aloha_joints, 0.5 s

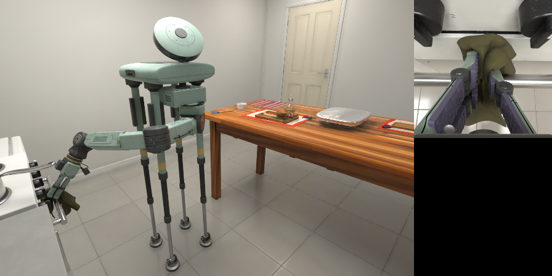R joints 53 98 97 103 -57 -68 -76, 107 -649 815, 1 -65 -76, -100 -1 0, 10. Torso joints 586. Camera 1134 -665 1339, -72 60 -35, 65 76 -3
[0.924, 1.707, 1.686, 1.791, -0.992, -1.185, -1.326, 0.08, 0.586]

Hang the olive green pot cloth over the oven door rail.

[0.921, 1.699, 1.690, 1.792, -0.985, -1.177, -1.319, 0.42, 0.586]
